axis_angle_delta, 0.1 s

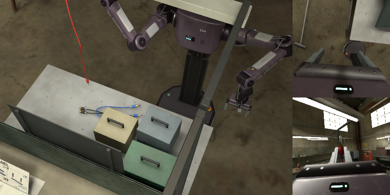R 450 -630 921, 71 -56 43, -62 -79 0, 17. L 430 361 330, 0 0 -100, 0 -100 0, 110. Base. Camera 1547 256 2046, -49 -20 -85, -38 92 0

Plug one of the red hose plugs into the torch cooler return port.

right position: 0.3 1.1 -3.8; rotation: 0.58 0.73 0.36 2.9; gripper: 0.0
left position: -0.1 0.0 -0.1; rotation: -0.13 0.98 0.18 0.1
base: 0.0 0.0 0.0
